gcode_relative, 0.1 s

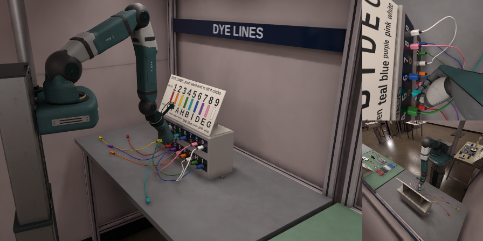R 509 209 151, 61 67 -42, 1 -53 -85, 1, tips 14 37 125, 16 60 126, 7 46 63. Base. Camera 27 -1151 737, 34 88 -34, 93 -36 -1

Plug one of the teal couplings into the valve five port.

G91 G1 X2.6 Y0.9 Z0.5 A0.0 B0.0 C0.0 S0.0
M100 (thumb) 1.1 3.3 -2.0
M100 (index) 0.5 -2.5 -1.0
